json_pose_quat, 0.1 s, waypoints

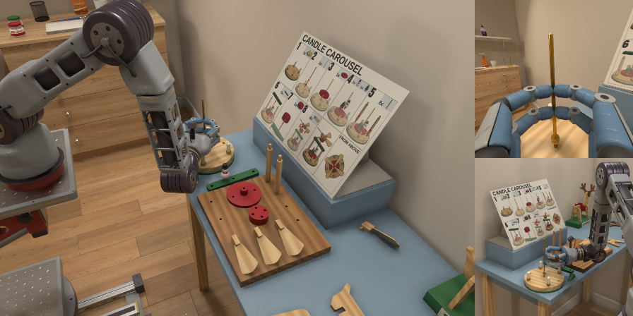R 793 -55 125, 57 82 3, 82 -57 -1, 0, tips 18 -9 130, 18 8 131, -18 8 131, -18 -8 131. Base. Camera 508 -951 727, 32 72 -62, 91 -41 0
{"arm": {"position": [0.793, -0.055, 0.125], "rotation": [0.335, -0.621, -0.318, -0.633], "gripper": 0.000, "thumb": [0.018, -0.009, 0.130], "index": [0.018, 0.008, 0.131], "middle": [-0.018, 0.008, 0.131], "ring": [-0.018, -0.008, 0.131]}, "base": [0.000, 0.000, 0.000]}

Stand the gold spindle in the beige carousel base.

{"arm": {"position": [0.793, -0.055, 0.120], "thumb": [0.018, -0.006, 0.129], "index": [0.018, 0.002, 0.127], "middle": [-0.018, 0.001, 0.126], "ring": [-0.018, -0.002, 0.128]}}
